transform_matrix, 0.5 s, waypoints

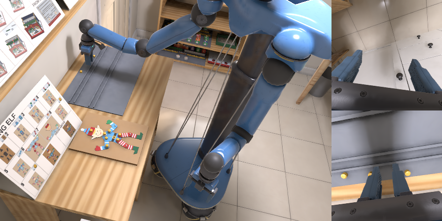R 452 -648 61, 0 1 -100, 71 71 1, 25. L 407 303 28, 3 1 -100, -26 97 0, 94. Base. Camera 964 578 1120, -47 -49 -74, -80 58 13
right matrix: -0.705 0.709 0.002 0.452 0.709 0.705 0.007 -0.648 0.004 0.006 -1.000 0.061; gripper: 0.025
left matrix: -0.966 -0.259 0.028 0.407 -0.259 0.966 0.006 0.303 -0.029 -0.001 -1.000 0.028; gripper: 0.094
base: 0.000 0.000 0.000

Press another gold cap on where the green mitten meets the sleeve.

right matrix: -0.609 0.793 -0.001 0.436 0.793 0.609 0.000 -0.696 0.001 -0.001 -1.000 0.044
left matrix: -0.966 -0.259 0.028 0.407 -0.259 0.966 0.007 0.303 -0.028 0.000 -1.000 0.028
